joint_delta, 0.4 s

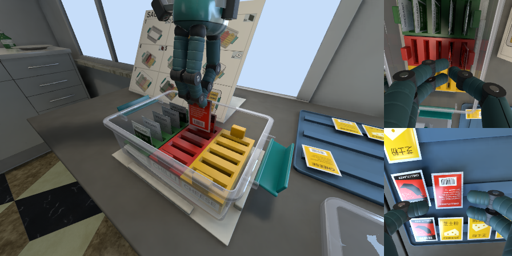R joints 101 76 -115 99 -76 58 145, 453 -356 42, 0 0 -100, 35 94 0, 47, tips 0 -33 130, 12 31 130, -12 31 131. L joints 98 46 -83 103 -80 82 56, 410 69 117, -6 2 -100, 94 -34 -6, 0, tips 0 8 145, 12 -7 146, -12 -6 146. Torso joints 486. Base. Head 15 35. Camera 193 23 209, 79 21 -58, 26 -97 0

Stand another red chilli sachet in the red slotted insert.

R468480497489484469508501t500500500i500500500m500500500 L482492488501474484493500t500492497i500506498m500507497 B500500500 E500499
